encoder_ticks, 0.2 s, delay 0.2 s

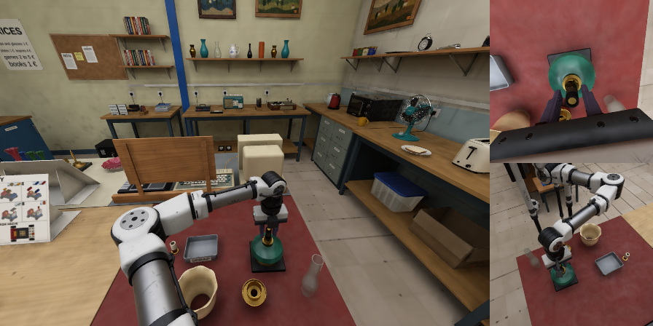R joints -37 92 89 110 -92 -91 -73, 688 -145 964, 0 0 -100, 0 -100 0, 36. Torso joints 689. Base. Camera 260 -10 1507, 87 -10 -49, -11 -99 0
1626,3096,3058,3298,996,1018,1217,36,689,0,0,2048

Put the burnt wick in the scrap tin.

1631,3096,3057,3293,996,1017,1218,28,689,0,0,2048
